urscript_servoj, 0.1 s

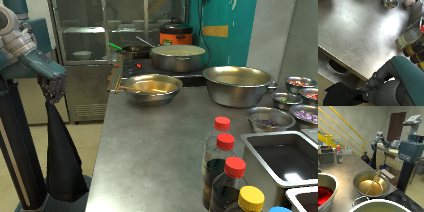R joints 117 122 -82 141 96 -95 19, 242 -368 1001, -16 0 -99, 99 0 -16, 0, tips 15 39 125, 24 48 125, 6 48 126, -10 43 56, -22 42 51. Torso joints 614. Camera 474 -988 1253, 10 90 -43, 99 -12 0
servoj([2.0492, 2.1338, -1.4250, 2.4552, 1.6838, -1.6599, 0.3230])
rq_move(255)
set_thumb([0.015, 0.039, 0.125])
set_index([0.024, 0.048, 0.125])
set_middle([0.006, 0.048, 0.126])
set_ring([-0.010, 0.043, 0.056])
set_little([-0.022, 0.042, 0.051])
set_torso([0.614])

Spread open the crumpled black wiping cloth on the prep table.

set_thumb([0.021, 0.082, 0.101])
set_index([0.017, 0.029, 0.116])
set_middle([0.003, 0.028, 0.113])
set_ring([-0.010, 0.043, 0.055])
